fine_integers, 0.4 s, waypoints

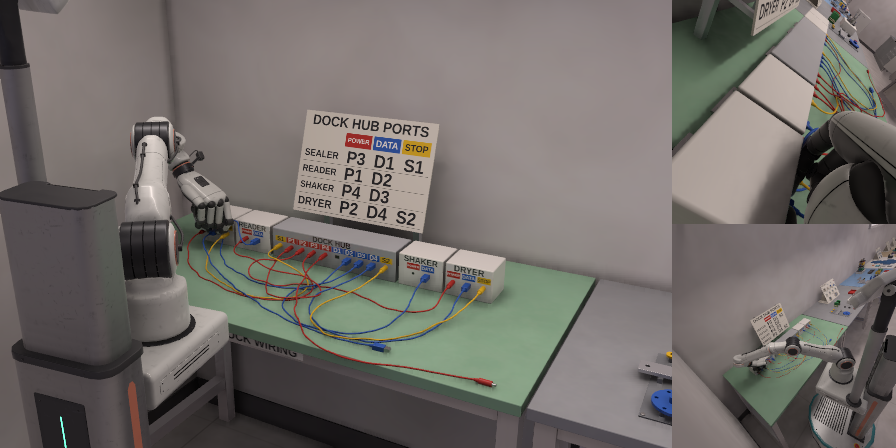R 678 234 38, -1 0 -100, -19 -98 1, 0, tips 20 52 154, 26 83 158, 9 64 89, -14 61 80, -31 60 72. Base. Camera -1091 -895 831, 87 36 -35, 38 -92 -1
67754,23408,3767,31230,-2980,-176,26,2020,5209,15433,2596,8290,15762,942,6440,8874,-1413,6141,7968,-3142,5972,7225,0,0,0

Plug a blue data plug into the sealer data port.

67517,23520,3723,31289,-2847,-233,0,2729,7592,14058,3034,5670,14155,944,6443,8865,-1448,6098,7972,-3094,5975,7241,16,5,0
